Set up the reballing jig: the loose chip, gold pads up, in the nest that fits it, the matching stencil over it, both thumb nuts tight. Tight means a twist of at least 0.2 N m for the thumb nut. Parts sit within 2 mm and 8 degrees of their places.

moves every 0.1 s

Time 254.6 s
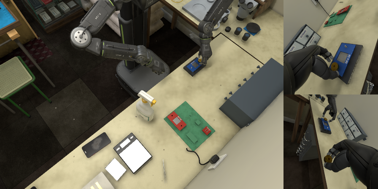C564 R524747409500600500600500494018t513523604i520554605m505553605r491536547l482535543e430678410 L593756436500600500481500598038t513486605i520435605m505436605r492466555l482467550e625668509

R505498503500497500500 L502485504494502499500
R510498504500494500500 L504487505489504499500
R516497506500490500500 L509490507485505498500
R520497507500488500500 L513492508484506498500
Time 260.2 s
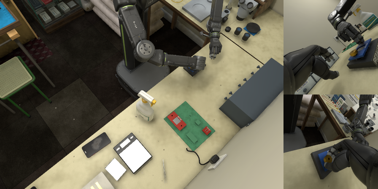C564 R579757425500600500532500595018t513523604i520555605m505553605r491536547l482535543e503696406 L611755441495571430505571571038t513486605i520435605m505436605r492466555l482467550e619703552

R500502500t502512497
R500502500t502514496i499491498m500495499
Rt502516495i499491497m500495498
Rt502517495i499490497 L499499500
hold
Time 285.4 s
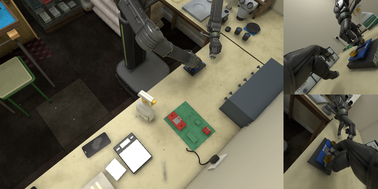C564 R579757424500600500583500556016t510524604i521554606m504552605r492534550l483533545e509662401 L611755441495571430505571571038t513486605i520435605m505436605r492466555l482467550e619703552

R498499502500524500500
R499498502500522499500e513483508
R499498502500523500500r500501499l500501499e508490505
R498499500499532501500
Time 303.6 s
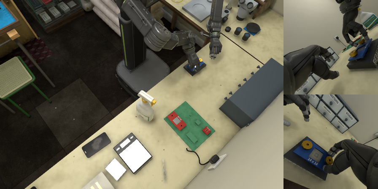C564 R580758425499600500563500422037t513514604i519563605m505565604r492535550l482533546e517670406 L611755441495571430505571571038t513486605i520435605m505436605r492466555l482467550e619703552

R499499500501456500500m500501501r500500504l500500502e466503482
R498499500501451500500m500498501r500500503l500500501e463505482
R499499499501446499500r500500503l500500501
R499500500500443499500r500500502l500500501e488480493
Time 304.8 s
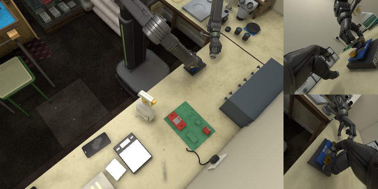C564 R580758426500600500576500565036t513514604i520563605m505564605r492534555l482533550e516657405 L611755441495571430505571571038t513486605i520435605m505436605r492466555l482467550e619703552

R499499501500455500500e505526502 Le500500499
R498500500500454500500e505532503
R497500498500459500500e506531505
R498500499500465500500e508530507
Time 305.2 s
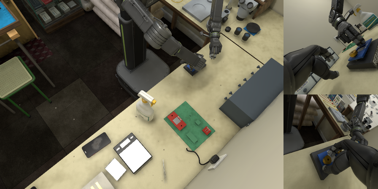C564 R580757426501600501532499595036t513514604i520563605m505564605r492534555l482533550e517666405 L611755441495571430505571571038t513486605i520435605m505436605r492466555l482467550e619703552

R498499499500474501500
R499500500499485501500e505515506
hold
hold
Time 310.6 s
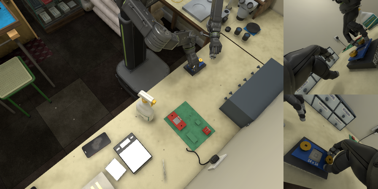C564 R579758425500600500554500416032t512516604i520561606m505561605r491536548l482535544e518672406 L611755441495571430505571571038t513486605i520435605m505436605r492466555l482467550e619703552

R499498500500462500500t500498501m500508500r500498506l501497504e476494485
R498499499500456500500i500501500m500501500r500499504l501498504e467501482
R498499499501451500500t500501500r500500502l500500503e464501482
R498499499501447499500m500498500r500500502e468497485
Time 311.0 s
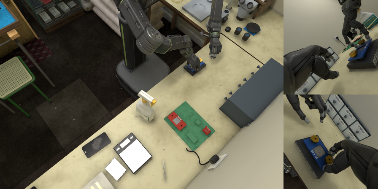C564 R579758425498600500589501455036t512515605i520564606m505565605r491534552l482533548e509671401 L611755441495571430505571571038t513486605i520435605m505436605r492466555l482467550e619703552

R498499499501444499500l500500502e478491490
R499500500501442499500
R500499500501443498500r500500502
R502497500501452498500
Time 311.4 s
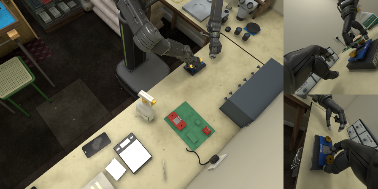C564 R579758426500600500598500522035t512516604i520564606m505564605r492534555l482533550e506664400 L611755441495571430505571571038t513486605i520435605m505436605r492466555l482467550e619703552

R502496499501463498500e532471517
R500496499500471500500e519488511
R497499499500475502500
R496500499499472502500
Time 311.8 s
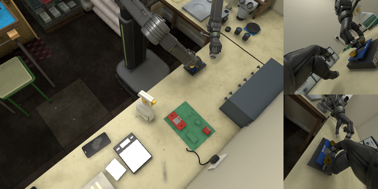C564 R579758426500600500583500555035t512516604i520564606m505564605r492534555l482533550e514657404 L611755441495571430505571571038t513486605i520435605m505436605r492466555l482467550e619703552

R498500500500464500500e508512504
R499499501500456500500e507523503 Le500499497
R499499501500454500500e506530503 Le500499499
R498500499500458500500e506533504
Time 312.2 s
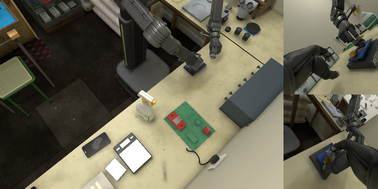C564 R579757426500600500545500589035t512516604i520564606m505564605r492534555l482533550e516663405 L611755441495571430505571571038t513486605i520435605m505436605r492466555l482467550e619703552

R498500499500463500500e507532506
R498500500500472500500
R498500500500483500500
hold
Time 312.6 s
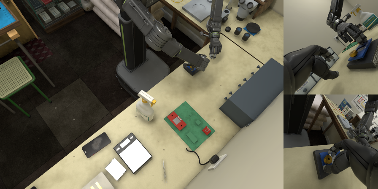C564 R579758425500600500516499599035t512516604i520564606m505564605r492534555l482533550e519671407 L611755441495571430505571571038t513486605i520435605m505436605r492466555l482467550e619703552

R499499501
hold
hold
Rt500504500i500495500m500496500e498505500
R499499500500501500500i500494500m500495500
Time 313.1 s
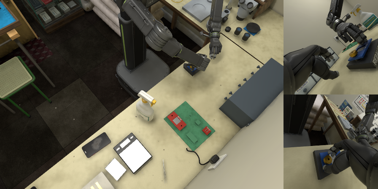C564 R579758426500600500515499599034t512516604i520563606m505563605r492534555l482533550e519671407 L611755441495571430505571571038t513486605i520435605m505436605r492466555l482467550e619703552

R499500500500502500500t500504500e496507499
R499500501500503500500t500504500i500494500m500495500
R499500501500503500500t500504500i500494500m500495500
R499499501500504500500t500504500i500494500m500495500
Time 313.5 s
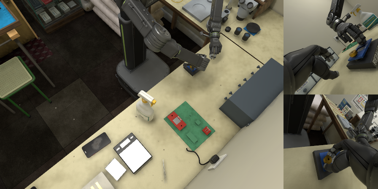C564 R579758426500600501518499598023t512520604i520556606m505557605r492534555l482533550e517672406 L611755441495571430505571571038t513486605i520435605m505436605r492466555l482467550e619703552

R499499500500505500500t500499500i500499500m500495500
R499499500500506500500m500495500
R499500500500511500500m500495500
R499500500500517500500t501505499i499495499m500499499
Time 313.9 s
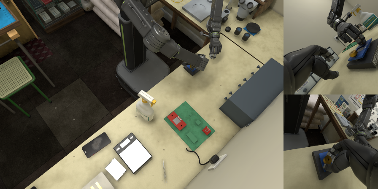C564 R579758426500600501526500597022t512519605i520555606m505552606r492534555l482533550e516672405 L611755441495571430505571571038t513486605i520435605m505436605r492466555l482467550e619703552

R498499500500524500500t501510498i499493498m500497498r500500498l500500499
R498499500500529500500t501515496i499491497m500496497l500500498
R498499500500533500500t502517496i499490497m500494497r500500497l501500498
R498499500500536499500t504518495m500493497l501500498
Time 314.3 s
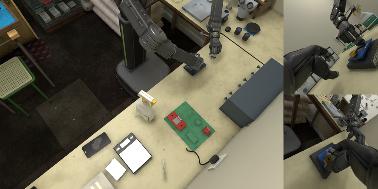C564 R579758426499600500555500583017t510522604i521553605m505551604r492534553l482533548e511668402 L611755441495571430505571571038t513486605i520435605m505436605r492466555l482467550e619703552

R498499500499539499500i498490497r500500498l501500498
R498499501500541500500r500500498
R498499501500535500500t505516495r500500498l500500498
R498499501500527500500
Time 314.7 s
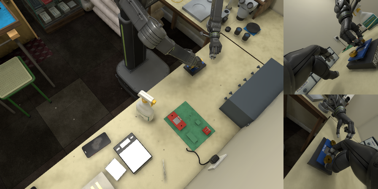C564 R580758425500600500584500554016t510523604i521552605m506551604r492534551l483533547e511659402 L611755441495571430505571571038t513486605i520435605m505436605r492466555l482467550e619703552

R498499501500520500500t506517495r500500498l500500498
R499498501500518500500e506492504
R498499501500518500500
R498500501499525500500t507517495r500501498l500501499
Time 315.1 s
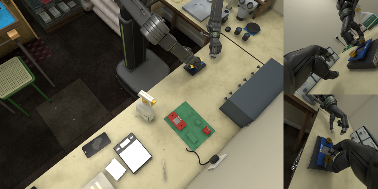C564 R580758425500600501596500527016t510523604i520552605m505551604r492534549l482533544e513656403 L611755441495571430505571571038t513486605i520435605m505436605r492466555l482467550e619703552

R499500502499535500500e499505499
R499500502500543500500e493517495
R498500503500546501500e487532492
R498499503500546501500e484542492
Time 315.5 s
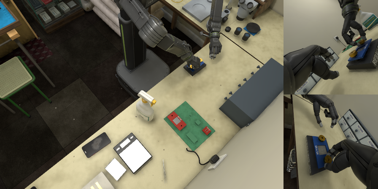C564 R579758425501600500598499481016t511522604i520552605m505550604r492535548l482534544e511660402 L611755441495571430505571571038t513486605i520435605m505436605r492466555l482467550e619703552

R498499503500545501500
R498499502500543501500
R499499503500541500500
R500499503500538500500e519515512
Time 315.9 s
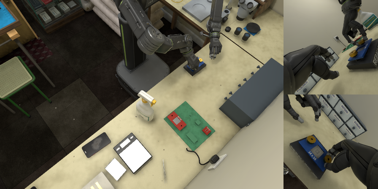C564 R579758424499600500575501434016t512523604i520553606m505550604r492535548l482534544e511672402 L611755441495571430505571571038t513486605i520435605m505436605r492466555l482467550e619703552

R500499503500535500500t506517495m499495498r500501499l500501499
R500499503500530500500e522505514
R501499503500526500500e522500514
R501499503499518500500
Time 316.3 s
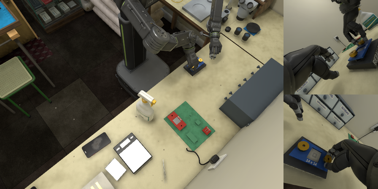C564 R579758424499600500545501410016t513523604i520553606m504551604r492536547l482535543e517674406 L611755441495571430505571571038t513486605i520435605m505436605r492466555l482467550e619703552

R501499503499510500500
hold
Ri498488496
hold
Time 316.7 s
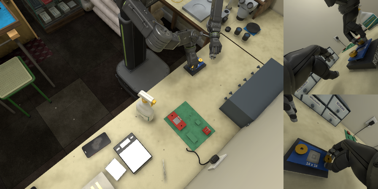C564 R578758425499600499536500407016t512523604i520553606m504551604r492536547l482535543e519674408 L611755441495571430505571571038t513486605i520435605m505436605r492466555l482467550e619703552

Rt505515495i498489496m500496498
Rt502507499i499495499m500498500
R501500502501499500500t500499500i500501500m500501500
R501500501501498499500i500501500
R501500501501497499500t501498500i500502500m500502500
R501499502500496500500t501498500i500502500m500502500
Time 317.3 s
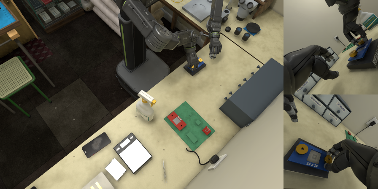C564 R579758425500600500538500407021t512521604i521556606m504553605r492536547l482535543e519674407 L611755441495571430505571571038t513486605i520435605m505436605r492466555l482467550e619703552

R500499502500496500500t501496500i500504500m500504500
R500499502500490500500t500493500i500508500m500511500r500500503l500499503e499493498
R499500501500481500500t500495500m501512500r500499503
R499500500500471500500m501509500r500498506l500498505
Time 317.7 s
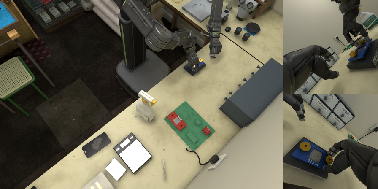C564 R579758425499600499552500414036t512515604i521563606m505564605r492535550l482534545e518672407 L611755441495571430505571571038t513486605i520435605m505436605r492466555l482467550e619703552

R499500500501464500500i499501499m501502500l500500503e478494486
R498499499501458500500r500499504e470499483
R498499499501453499500r500500503l500500501e466499482
R498499499501448499500l501499502e466499484
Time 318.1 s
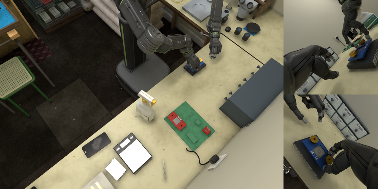C564 R579758425499600500583501444036t512515604i520563605m505564605r492533554l482534548e510670401 L611755441495571430505571571038t513486605i520435605m505436605r492466555l482467550e619703552

R499499500500444499500e480486490
R500498500500442499500
R500498500501441499500l500500501
R500498500501450499500
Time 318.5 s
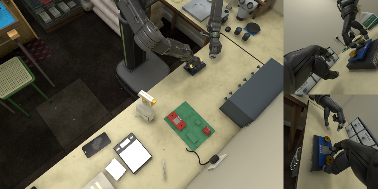C564 R579758426499600499598501518036t513515604i520563605m505564605r492534555l482533550e507663400 L611755441495571430505571571038t513486605i520435605m505436605r492466555l482467550e619703552

R500497499501462499500
R500498499501472499500e519488511
R499498499500477500500e510498506
R498500500500478501500
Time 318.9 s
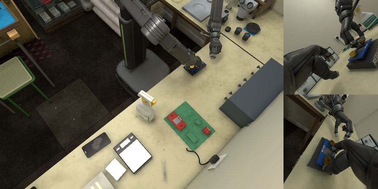C564 R580758426501600500588499548036t513515604i520563605m505564605r492534555l482533550e514657404 L611755441495571430505571571038t513486605i520435605m505436605r492466555l482467550e619703552

R498500500500475501500
R499499501500466500500e507513503
R499499501500458500500e506522502
R499499500500455500500e506530503 Le500499498
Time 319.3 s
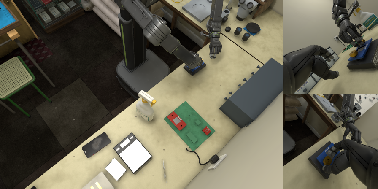C564 R580758426501600500558499582036t513515604i520563605m505564605r492534555l482533550e516660405 L611755441495571430505571571038t513486605i520435605m505436605r492466555l482467550e619703552

R499500499500457500500e506533505
R499500499500463500500e508531507
R498500500500471500500e508525508
R498500501500483501500
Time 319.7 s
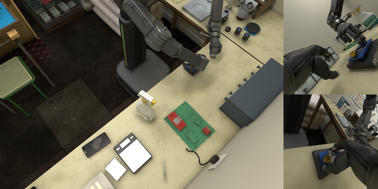C564 R579758426500600501518499598036t513515604i520563605m505564605r492534555l482533550e518670406 L611755441495571430505571571038t513486605i520435605m505436605r492466555l482467550e619703552

hold
hold
hold
R498499500t500502500i500499500m500499500
R498499500500501499500t500505500i500496500m500496500e496504498
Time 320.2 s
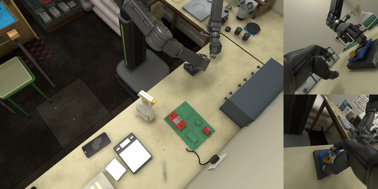C564 R579758426500600501515499599036t513515604i520563605m505564605r492534555l482533550e519672407 L611755441495571430505571571038t513486605i520435605m505436605r492466555l482467550e619703552

R498499500500502499500
R498499500500503500500t500504500i500496500m500496500e494506497
R498499500500504500500t500504500i500496500m500496500
R499499500500504500500i500496500m500496500
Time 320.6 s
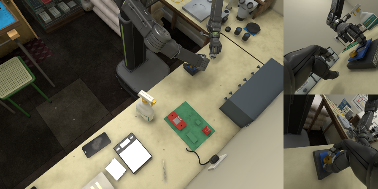C564 R579758426500600501518499598026t513520604i520558605m505559605r492534555l482533550e517673406 L611755441495571430505571571038t513486605i520435605m505436605r492466555l482467550e619703552

R499499500500505500500t500504500i500496500m500496500
R499499500500506500500t500504500i500496500m500496500
R499499500500511500500t500499500i500501500m500496500
R499499500500517500500m500496500
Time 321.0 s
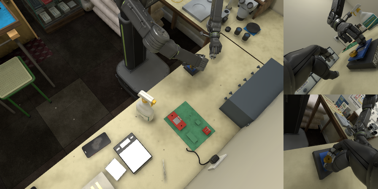C564 R579758426500600500526500597021t512521605i520556605m505555605r492534555l482533550e516672405 L611755441495571430505571571038t513486605i520435605m505436605r492466555l482467550e619703552

R498500500500524500500m500495500
R498500500500528500500m500498500
R498500500500533500500t501507499i500497500m500498499
R498499500499536500500t501514497i500494499m500496498r500500498l500500498
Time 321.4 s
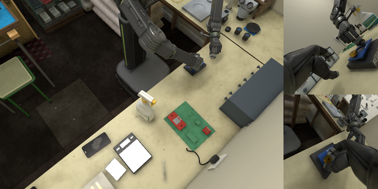C564 R579758426499600500555500584022t512521604i520557605m505553606r492534555l482533550e511669402 L611755441495571430505571571038t513486605i520435605m505436605r492466555l482467550e619703552

R498500500500540499500t502520494i499491498m499492496
R498500501500541499500t502518495r500500497l501500498
R498499501500535499500t503518495i499492498m499490496l501500498
R499499501500526500500r500500498
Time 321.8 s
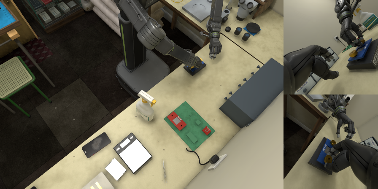C564 R579758425500600500587500550017t511523604i520554605m505552605r492534553l483533548e511660402 L611755441495571430505571571038t513486605i520435605m505436605r492466555l482467550e619703552

R499499501500520500500t504517495r500500498l500500498
R500499501500518500500r500500498l500500498e508491505
R499499501500517500500
R498500501499522501500t504518494m500492497r500500498l500500498e503498502
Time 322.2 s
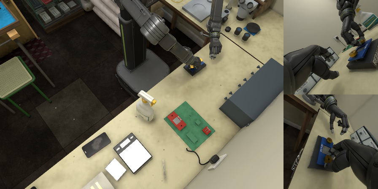C564 R579758425500600501596499528017t511523604i520554605m505551605r492533551l483533545e514656403 L611755441495571430505571571038t513486605i520435605m505436605r492466555l482467550e619703552

R499500501499532500500e500504500
R499500501500541500500e493515495
R499500501500546500500r500501498l500501499e486529491
R498500501500547501500e483541491
